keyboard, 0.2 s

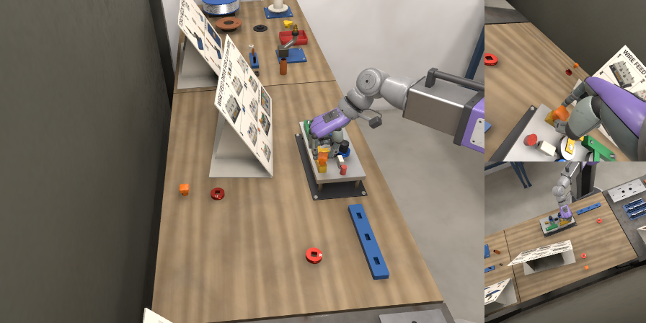R 184 713 815, 0 100 -1, -100 0 -8, 10, tips 14 25 123, 17 66 123, 7 35 80, -8 31 74, -18 32 64. Base. Camera 834, -3 67 75, 100 5 0

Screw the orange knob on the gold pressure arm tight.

> z5 thumb -3 -18 3 index -2 17 2
